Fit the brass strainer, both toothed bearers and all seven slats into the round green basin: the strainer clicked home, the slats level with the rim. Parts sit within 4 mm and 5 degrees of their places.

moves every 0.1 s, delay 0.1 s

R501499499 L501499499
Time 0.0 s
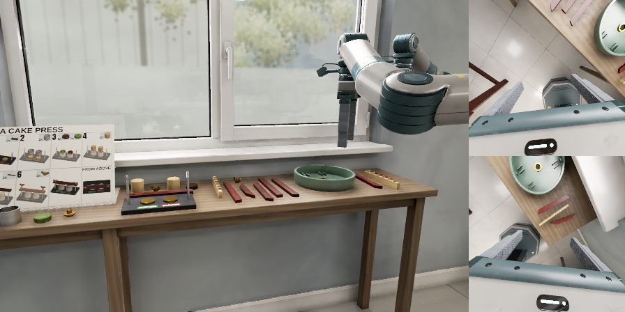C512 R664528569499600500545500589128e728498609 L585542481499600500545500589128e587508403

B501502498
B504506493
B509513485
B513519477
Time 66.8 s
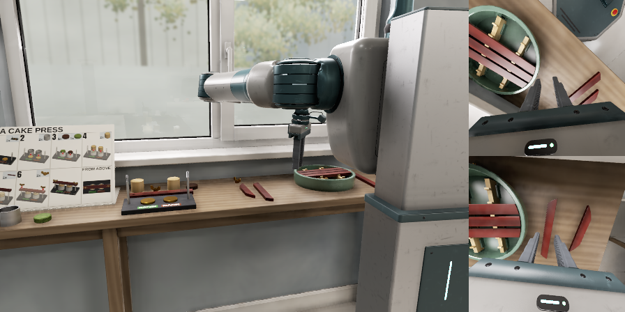C512 R644586583499600501599501516039e721520547 L562579557499600506446505416032e484501536

L437501475496542501500e445495456
L439502477496541501500
L443507479496539501500
L450512481497535500500
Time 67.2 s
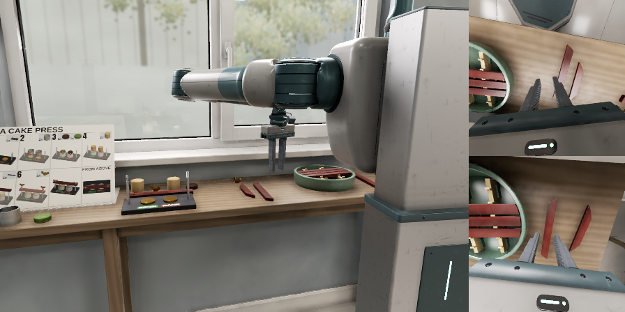C512 R644586583499600501599501516039e721520547 L540580548500600502413501452032e464499520

L466517486498525500500
L482519492499514500500
L494514496
hold
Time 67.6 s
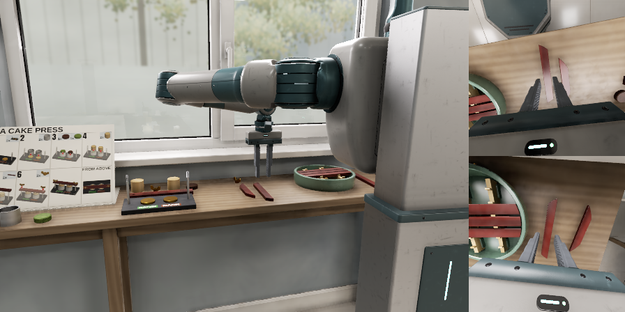C512 R644586583499600501599501516039e721520547 L529586544501600500402501478032e454502508

hold
hold
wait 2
L501499500
L502499500
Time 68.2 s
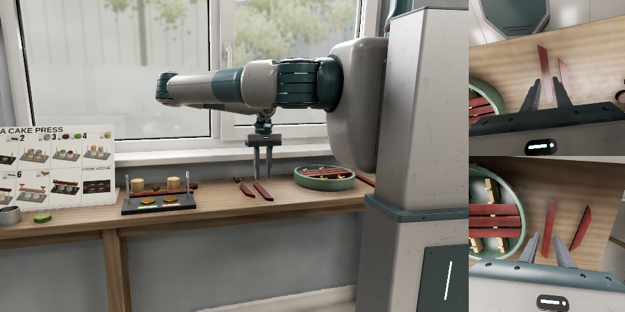C512 R644586583499600501599501516039e721520547 L529587544500600500402500478032e454503508

hold
hold
hold
R501508499
R501518499
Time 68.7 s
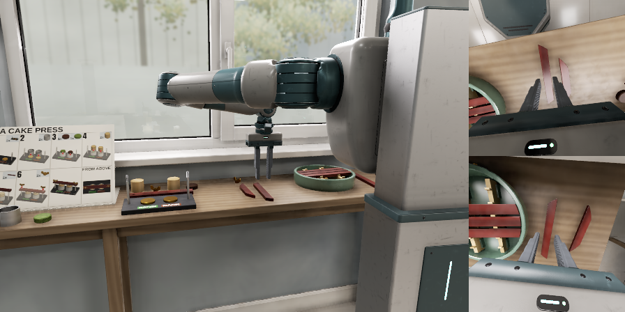C512 R644586583499600501599501516039e721520547 L530587544500600500402500478032e454503509

R501528499
R501531500
R501526500
R501517500
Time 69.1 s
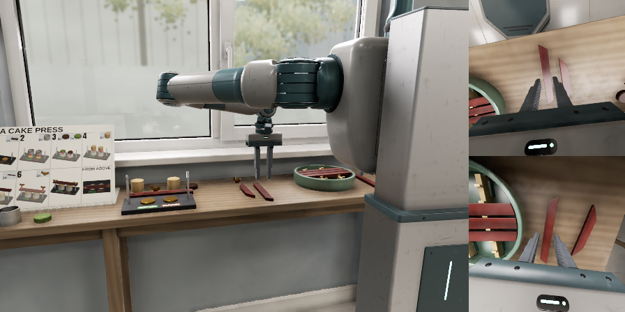C512 R644595583499600501599500516039e720524546 L530587544500600500402500478032e454503509

R500509499
hold
hold
hold
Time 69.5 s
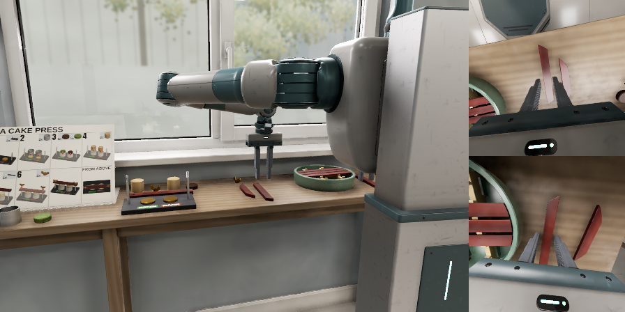C512 R644599583499600501599500516039e720526545 L530587544500600500402500478032e454503509

R501499499500500500461
hold
hold
hold
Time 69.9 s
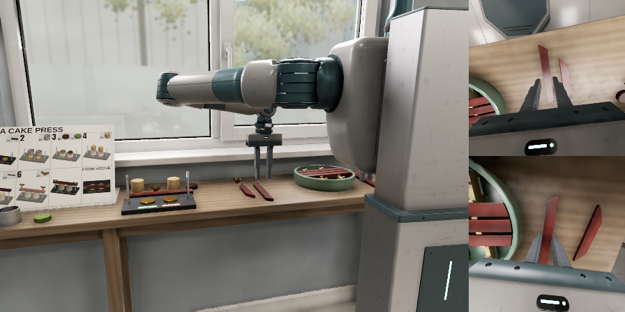C512 R645599583499600501599501516024e720526545 L530587544500600500402500478032e454503509

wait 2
R500495499
R500488500
R500477500
R499467500
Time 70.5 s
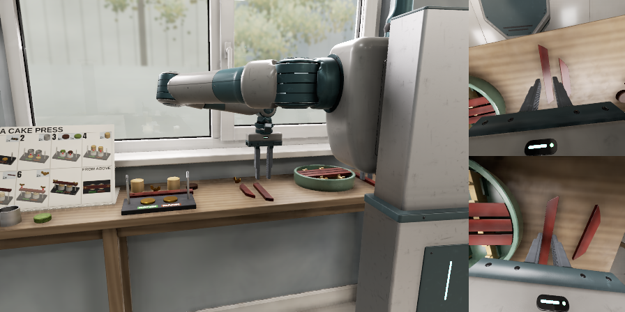C512 R645597583499600501599501516024e721525545 L530587544500600500402500478032e454503509

R499463499
R500468499
R501477499
hold
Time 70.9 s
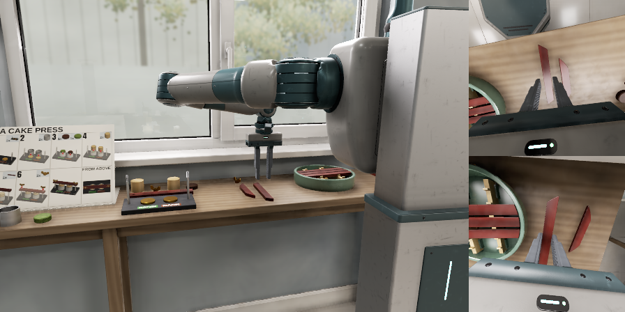C512 R645586583499600501599501516024e721520546 L530587544500600500402500478032e454503509

hold
R500498499
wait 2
R496493500500503500500
R490488501499507500500
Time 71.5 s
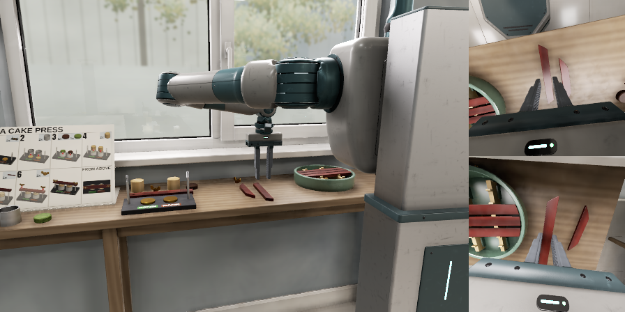C512 R645584583499600501599500516024e721519546 L530587544500600500402500478032e454503509

R477484503498517499500
R465485506498527498500e466495524
R456488508497534498500
R452493510497537497500
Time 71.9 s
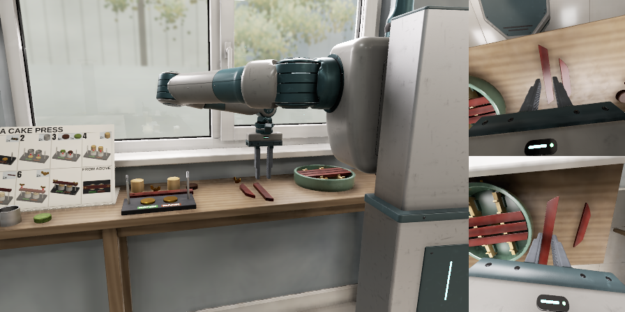C512 R638580584500600499600500499024e715518551 L530587544500600500402500478032e454503509

R451497510497538497500
R451499511498539497500
R450500510498539497500
R450500509498540496500
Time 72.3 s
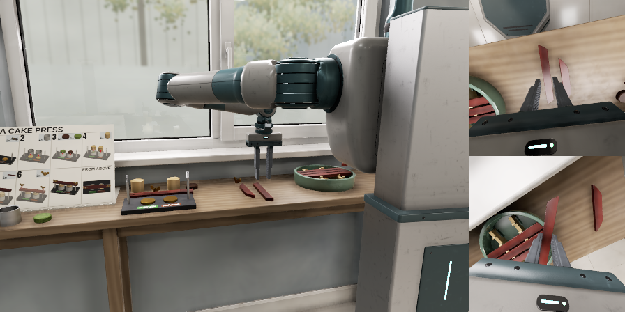C512 R622579588503600494589495455024e698518560 L530587544500600500402500478032e454503509

R450500509498539496500
R450501509499539495500
R453505508499536495500
R458509507499532495500
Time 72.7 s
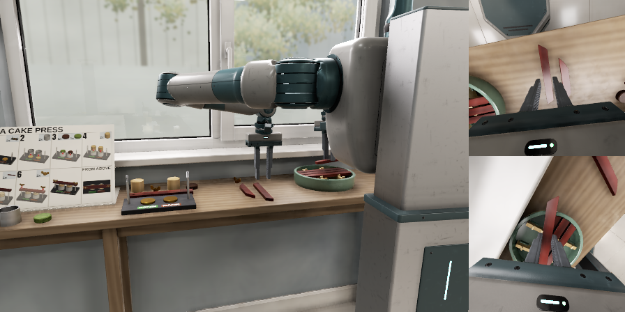C512 R604579592504599489559489420024e679519565 L530587544500600500402500478032e454503509

R472513504499523497500
R485515501
R496511499501505500500
hold
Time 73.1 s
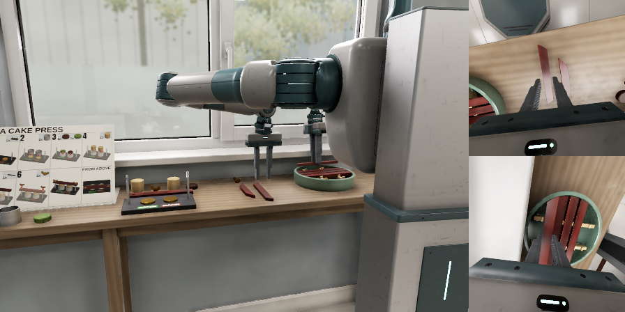C512 R592584593505599486531485406024e666522567 L529587544500600500402500478032e454503509

hold
hold
R502502498 L500509500500501500504
R503505497 L500518501500501500507
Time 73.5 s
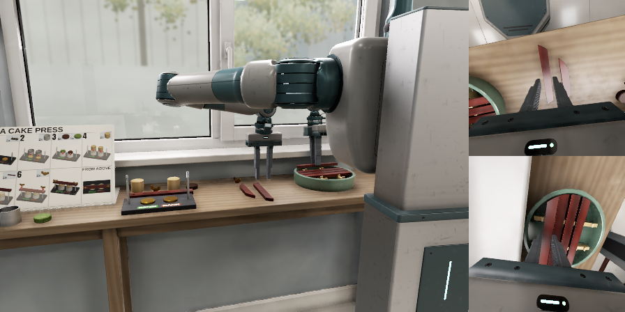C512 R592585593505599487530486406024e666522566 L530587544500600500402500478032e454503509

R503507497 L501527501
R502507498 L502530502
R501505501 L502525501
R500502502 L501517500e503507503
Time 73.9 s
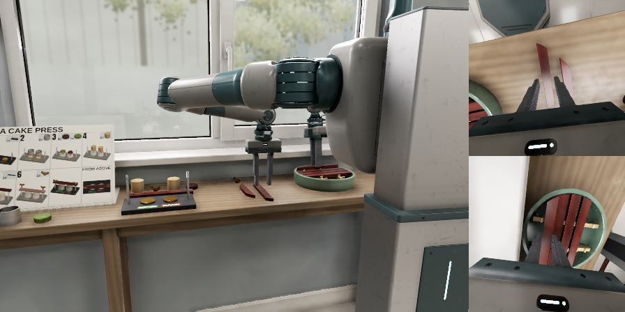C512 R593587593505599487530486406024e667524566 L530595545500600499402500479039e455507509

R500501503 L501509499
L500503499500500500461
R501501500501500500500
R501501499502500501500
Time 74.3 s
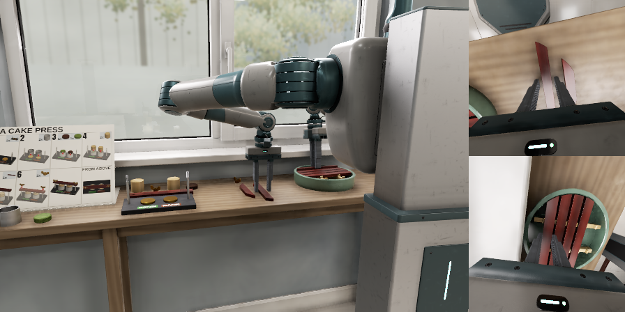C512 R592588594505599487530486406024e666524566 L530600545500600499402500479037e456509510

R501501499
L501498500
L501493499
L501485499
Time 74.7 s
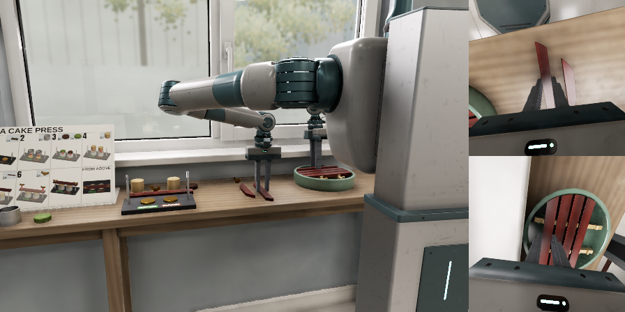C512 R593589594504599488530488405024e667525566 L529600545501600499402500479024e456509510

L502474499
L502466500
L501466500
L501472499
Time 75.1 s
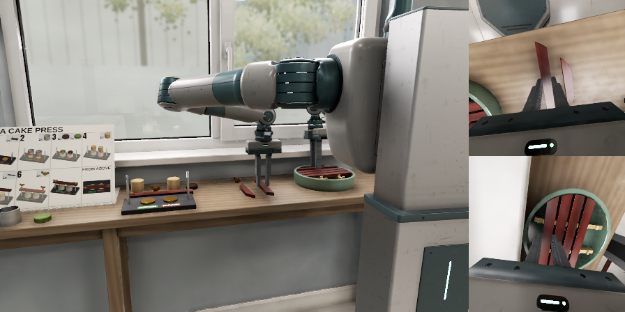C512 R593589594504599488530488405024e667525566 L530593545501600499402501479024e455506510

L501483498
hold
L501497499
hold
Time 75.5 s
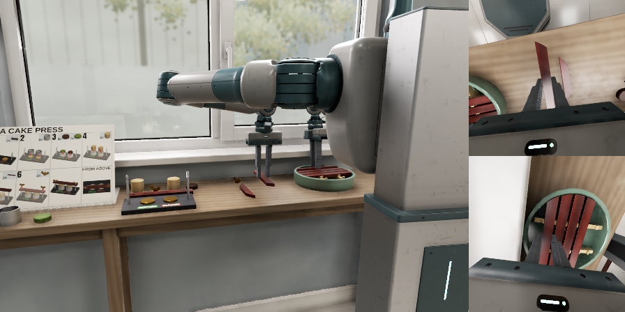C512 R592589594504599488530488405024e667525566 L530586545501600499402500479024e454502509

hold
hold
R501499499500500500515
R501499499500500500507
hold
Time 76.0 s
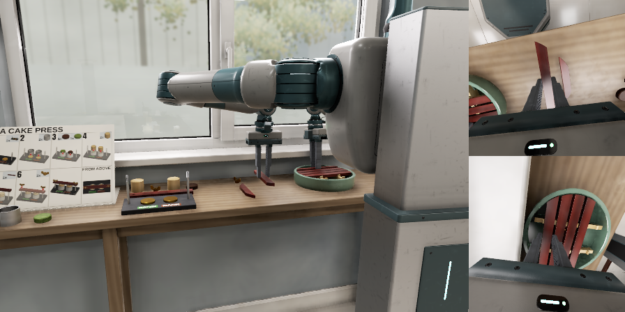C512 R592589594504599488530487405039e667525566 L530586545501600499402500479024e455502509

hold
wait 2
R500495499
R500486499500499500500
R506479494500494501500 L502495499501499500500
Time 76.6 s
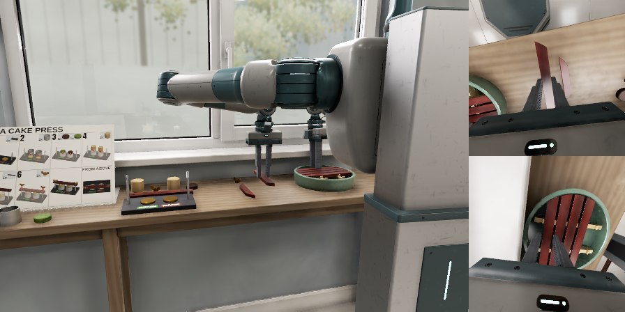C512 R592588594504599488530487406031e667524566 L530586545501600499402500479024e455502509

R518476486501486502500 L504487500501497500500
R533479475501476503500 L515481503501490501500
R544485466500468504500 L533479507502479501500
R550491460500462505500 L549483510502470501500e536494540
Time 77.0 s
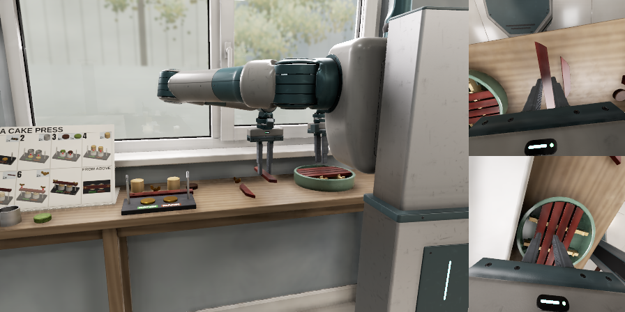C512 R599581588504599490548490413031e674521566 L532582546500600500404501472024e455500510

R552496456500460505500 L557490512503464500500e544498545
R553497453500459504500 L560495513504461500500e550500546
R553497451500458503500 L561498513505460499500
R554497452499458503500 L561499513505460498500
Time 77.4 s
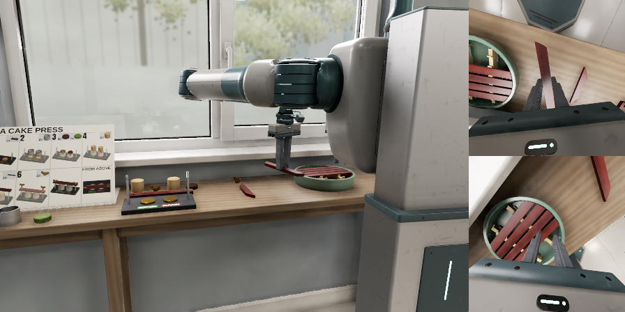C512 R617579574502600493583494444031e695521561 L551578550499600504424502435024e469499525

R555498454499458503500 L562499514505460498500
R557499467500462503505 L562499514505460498500
R560501488501468502500 L562499514505459497500
R560501513502478502500 L561500514505459497500
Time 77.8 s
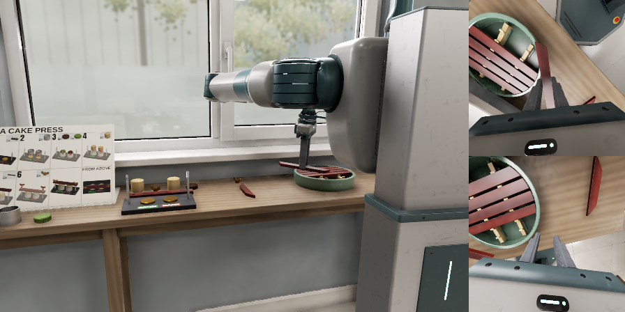C512 R636579561501600495599498489036e715519551 L573578556497600508463507407024e489501538

R556501535502488501500 L561501514505460496500e560509522
R552502549502495501500 L559504513505462496500e559510518
R549503555502498500500 L554509513505465496500e556512514
R546505554503500500503 L542514512504472496500
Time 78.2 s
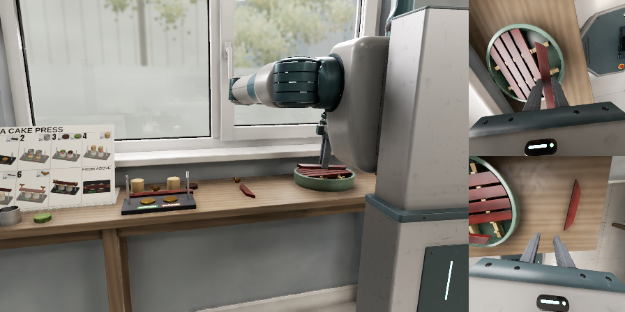C512 R655580573500600497600500504036e730516539 L594579561496599512510513401024e510504547

R541508549503500500500 L525518508503483497500
R532511538 L510515505502492498500
R519515523
R508514510502500499500
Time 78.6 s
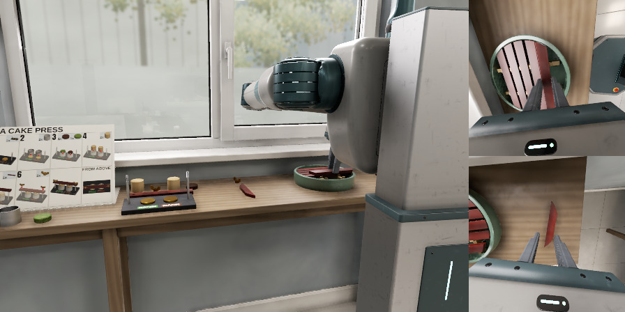C512 R669583589499600499600501504039e734516536 L602585564496599515530515406024e521509549

R502509503
hold
L500499499
hold
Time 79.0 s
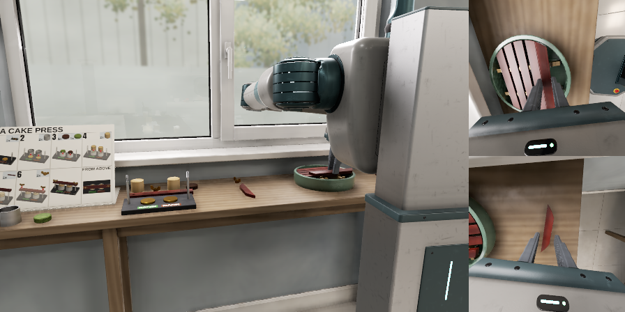C512 R670587591500600500600500504039e734517536 L602586564496599515530515406024e521510549

hold
hold
hold
L499499498
R498498499
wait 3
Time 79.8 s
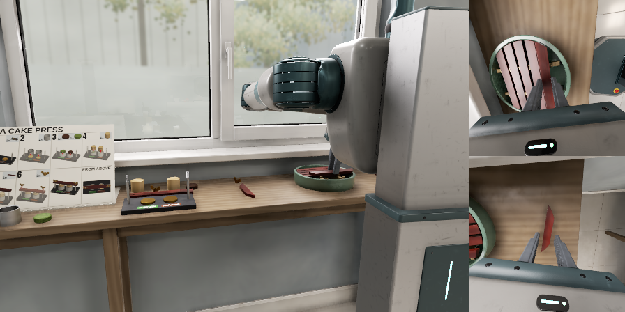C512 R670587591500600501600500504039e734517536 L602586564496599515530515406024e521510549

R500508499 L498502501
R501518499 L498505502
R501527499 L498507502
R501529500 L499507500
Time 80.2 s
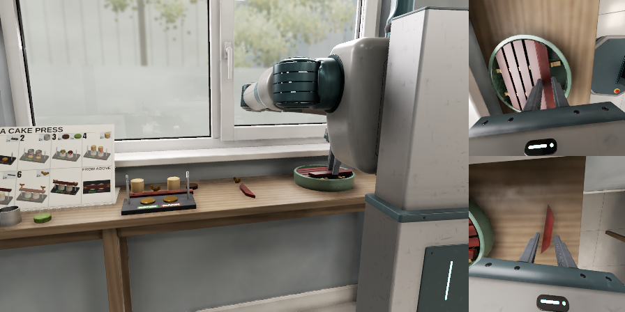C512 R670590591500600500600500504039e734518536 L602587565496599515530515406024e521510549

R501524500 L499505498
R501516500 L500503497
L500501496
R500502499501500500461 L500501496499500500500
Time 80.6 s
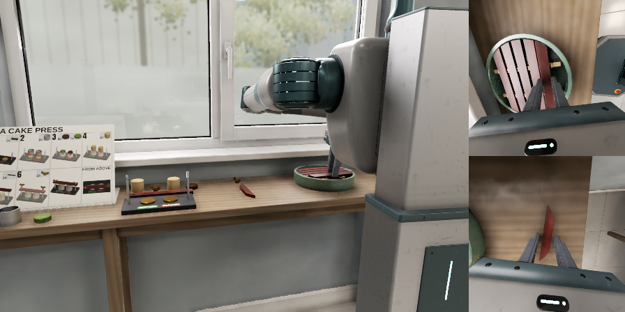C512 R671599591500600500600500504039e733522535 L602589565496599515530515406024e521512549

L500502498
L499502500498500500500
L499501500
R499498499
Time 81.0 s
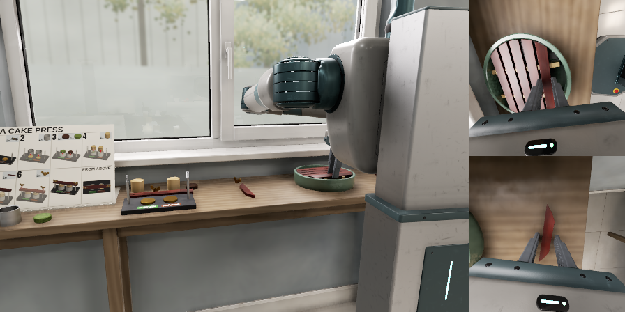C512 R671599591500600501600500504039e734522535 L602590564496599513530514406024e521512549

R499492499
R499485499
R500473500
R500465500
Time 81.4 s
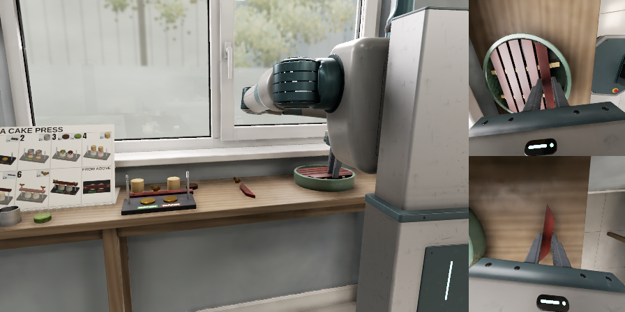C512 R671596591500600501600500504024e734522535 L602590564496599513530513406024e521513549

R500466499
R499473498e500487503
R499484498
hold
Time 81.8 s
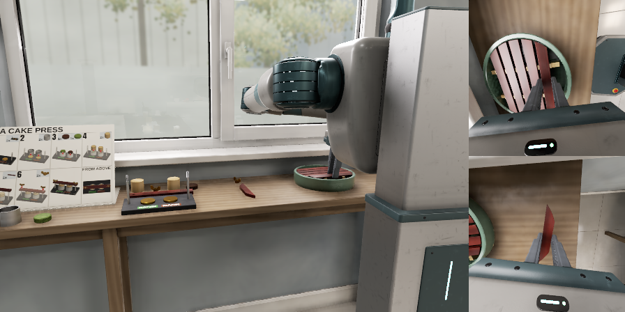C512 R671586591500600501600500504024e735517535 L602590564496599513530513406024e521513549

hold
hold
L499499499500500500515
L499499499500500500507
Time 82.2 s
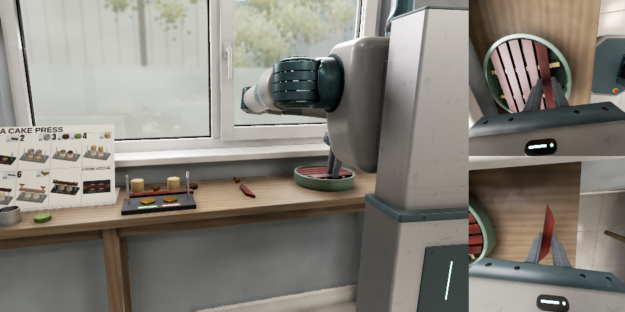C512 R671585591500600501600500504024e735516535 L602590564496599513530513406038e521512549

hold
hold
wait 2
R499497499500501500500 L500498499
R496491497500502500500 L500492497
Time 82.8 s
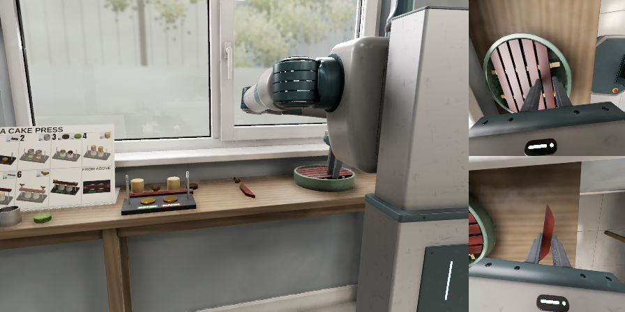C512 R671585591500600501600500504024e735516535 L602590564496599513530513406031e521512549

R490485494500505500500 L498484496500499499500
R475481486500514500500 L487476493500493499500
R459482477500523500500 L471472490500486498505
R443489469500531500500 L453477488499477497500
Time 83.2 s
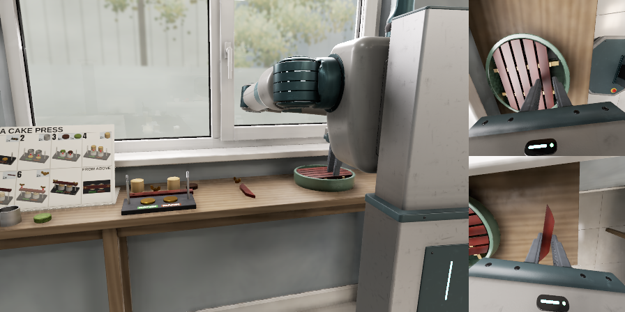C512 R668581590499600501600501498024e734515536 L601586563496599513532513406031e520510549

R433495465500535500500 L440485487499471496500e442495484
R429499463499538500500 L431493487498467496500
R429499463499539501500 L427497486498465496500
R430498464499539501500e452513531 L424499486497464496500
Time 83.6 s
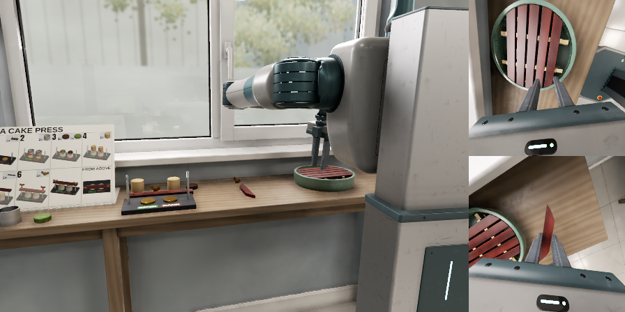C512 R647579579501600502591500459024e724518545 L583580559497599511560511421036e501508544

R430497464500539501500e446512531 L423499487498464496500
R431498464500538500500e441513530 L424499487497464497500
R433501465500537500500e439513527 L425499486497464497504
R441505469500533501500e444504523 L427499485497464498500
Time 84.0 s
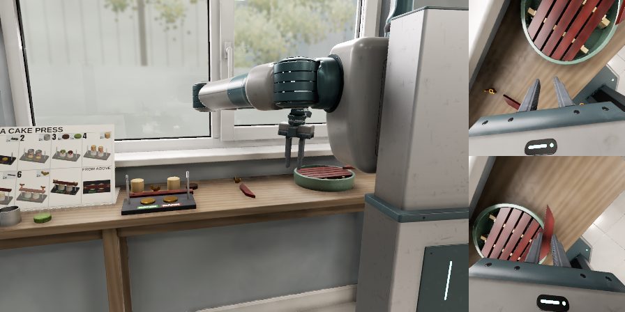C512 R623579566501600501563500423024e706522555 L557579555498600507588505453036e476509530

R451510474500527501500e454502517 L428499485497464498500
R469514482500518501500e471505509 L431500486497465499500
R485516490500510501500 L435501489497467499500
R496512496 L443508492498471500500
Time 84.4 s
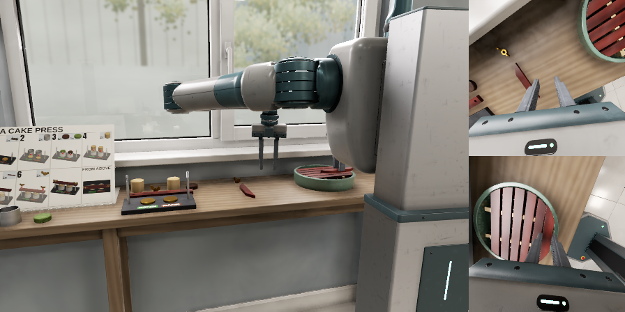C512 R605582557501600501534501406024e689524562 L532579550499600503600501494040e456509511

L453514494498476500500
R500502499 L469519495499484500500
L483520496
L494514497500497501500
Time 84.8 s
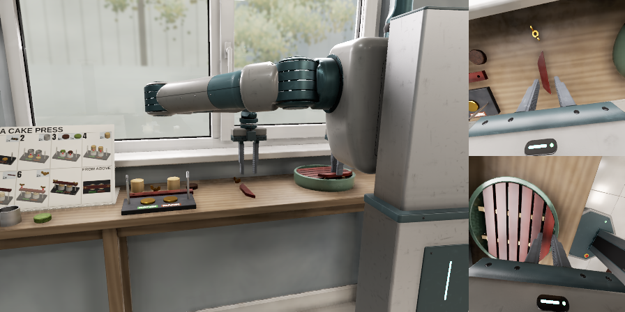C512 R604585556500600501531501405024e688526561 L515584547500600501597500525040e447510496

hold
hold
hold
hold
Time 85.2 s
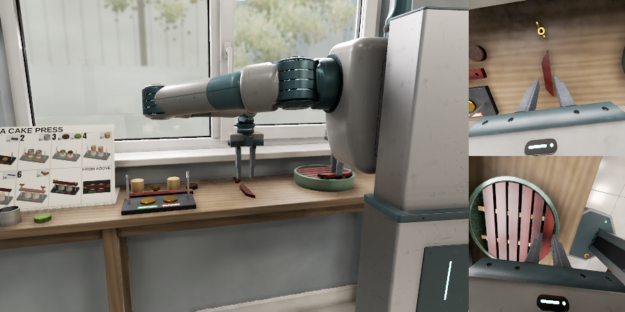C512 R603585556500600501531501405024e688526562 L513588547499600501596501527040e446512495

hold
R502499500 L502499500
R503499500
hold
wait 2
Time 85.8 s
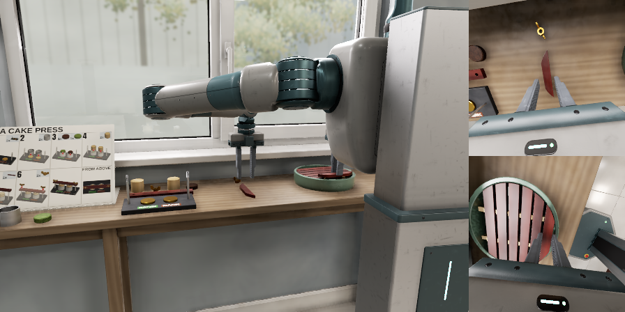C512 R604585556500600501531501405024e688526561 L513588547499600501596501527040e446512495

R501502499 L501508500
R501505499 L501517500
R502507499 L501527500e502509502
R501506500 L501530500e503512502
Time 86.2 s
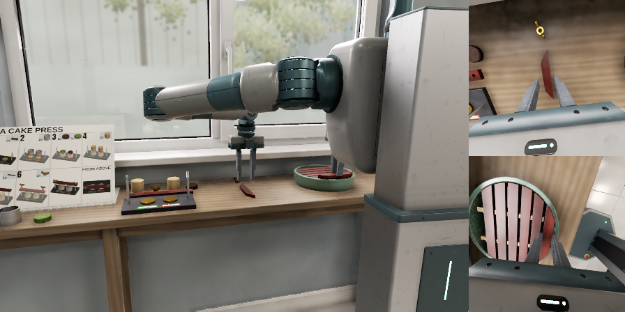C512 R604586556500600501531501405024e688527561 L513591547499600500596501527040e447513496

R501505500 L501524500e503511502
R501504500 L500516500e502508501
hold
L500502499
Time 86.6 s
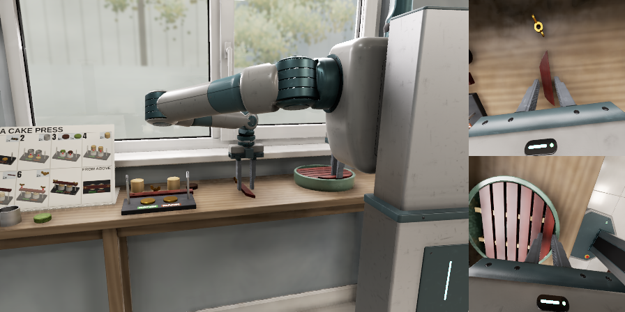C512 R604588556500600501531501405024e689528561 L513599547499600500596501527040e447517496

R501500499
L501499499
L501499499500500500460
hold
hold
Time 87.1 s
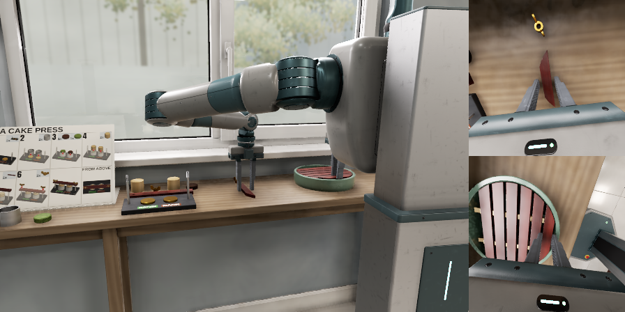C512 R604588556500600501531501405024e689528561 L513600547499600500596501527026e447517496

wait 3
L501498500
L500493500
L500485500
L499474499
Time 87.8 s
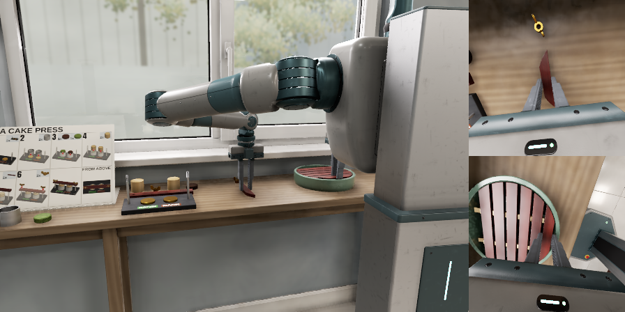C512 R604588556500600501531501405024e689528561 L513599548499600500596501527024e447517496

L499465498
L501466498
L502472499
L502483499
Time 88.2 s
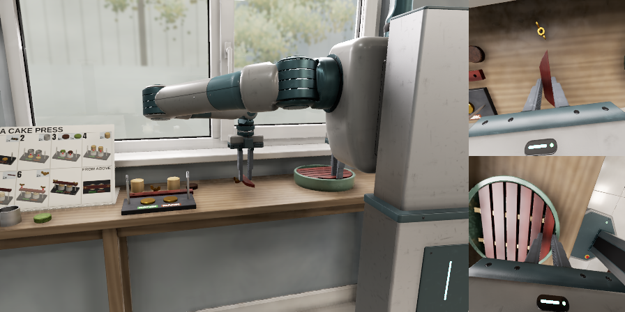C512 R604588556500600501531501405024e689528561 L513588547499600501596500527024e446513495

hold
hold
hold
hold
R500499499500500500514
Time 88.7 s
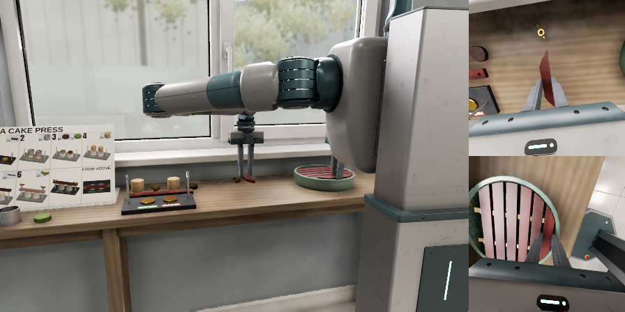C512 R604588556500600501531501405024e689528561 L513586547499600500596501527024e446511496

R500499499500500500507
hold
hold
L502495500500501500500
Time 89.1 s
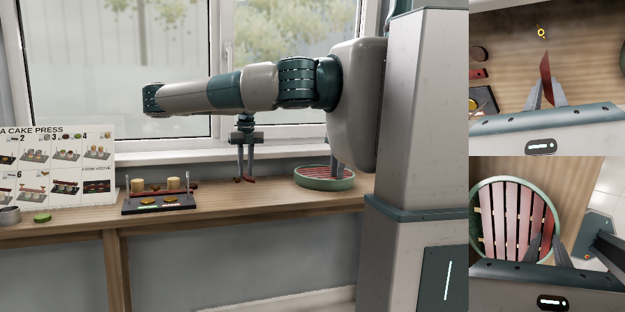C512 R604588556500600501531501405031e689528561 L513586547499600500596501527024e446511496

L505487502501502500500
R501496500 L516481509501509500500
R502491500 L534480519502518501500
R506485503500500500509 L551483530503527502500e535494552
